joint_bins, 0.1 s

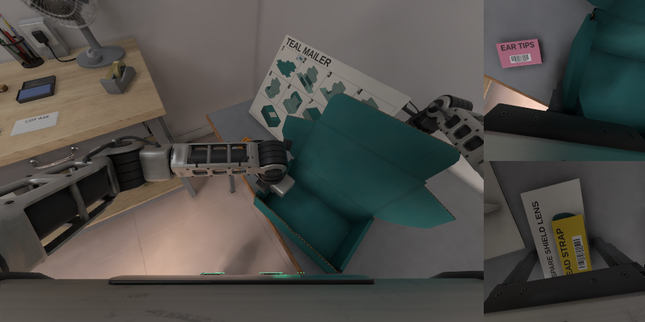R joints 42 49 -33 48 -114 74 134, 505 -502 19, 17 11 -98, 51 -86 0, 110. L joints 54 5 -89 93 45 -81 43, 351 -93 23, 16 -15 -98, -72 -70 -1, 9. Torso joints 461. Base. Head 0 56. Camera 111 0 522, 56 0 -83, 0 -100 0

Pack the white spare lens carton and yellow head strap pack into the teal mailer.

128 128 128 128 128 128 128 236 128 128 128 128 128 128 128 16 128 128 128 128 128 128
